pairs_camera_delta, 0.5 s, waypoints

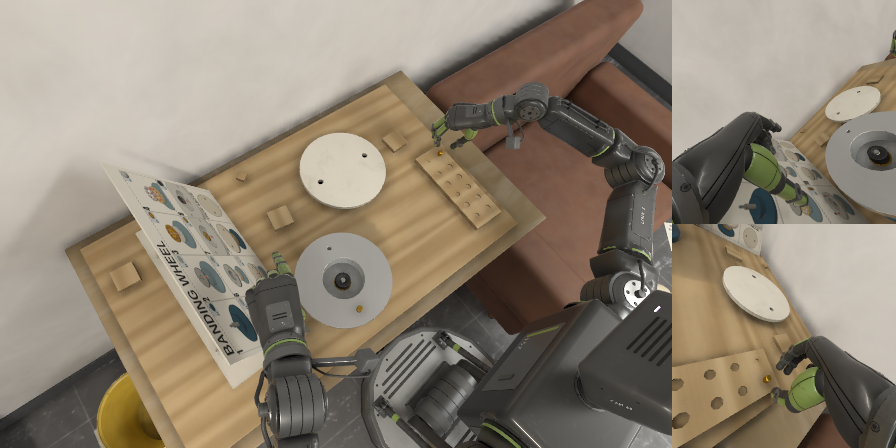R 285 -210 1032, -18 37 91, -95 -30 -7, 26, tips 15 26 125, 24 67 125, 7 68 125, -10 40 66, -22 39 60. L -89 110 675, -17 -2 98, 20 98 5, 71, tips 15 12 123, 15 -104 124, 6 -43 74, -10 -40 67, -21 -39 60. Base. Camera 904, 8 -40 -91

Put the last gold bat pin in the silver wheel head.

R: position x=-2 y=+1 z=-1 grip=+1 thumb thumb_x=+0 thumb_y=+0 thumb_z=+0 index index_x=+0 index_y=+0 index_z=+0 middle middle_x=+0 middle_y=+0 middle_z=+0 ring ring_x=+0 ring_y=+0 ring_z=+0 little little_x=+0 little_y=+0 little_z=+0 | L: grip=-1 thumb thumb_x=+1 thumb_y=+0 thumb_z=+0 index index_x=+0 index_y=-2 index_z=+0 middle middle_x=+0 middle_y=+0 middle_z=+0 ring ring_x=+0 ring_y=+0 ring_z=+0 little little_x=+0 little_y=+0 little_z=+0 | base forward=+0 left=+0 turn_left=+0.0
